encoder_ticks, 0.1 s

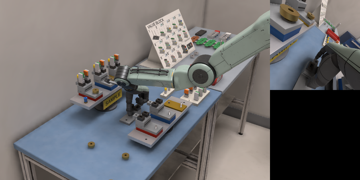R joints 5 38 43 -37 -87 102, 677 -183 900, 0 0 -100, -23 -97 0, 56, tips 19 5 149, 20 107 150, 8 52 89, -13 48 80. Torso joints 805. Base. Camera 228 1074 1763, 29 -82 -50, -94 -34 0
2110,2478,2534,1629,1058,3205,56,19,5,149,20,107,150,8,52,89,-13,48,80,805,0,0,2048

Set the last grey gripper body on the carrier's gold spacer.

2110,2478,2535,1629,1058,3205,43,19,15,149,20,96,150,8,52,90,-13,48,80,805,0,0,2048
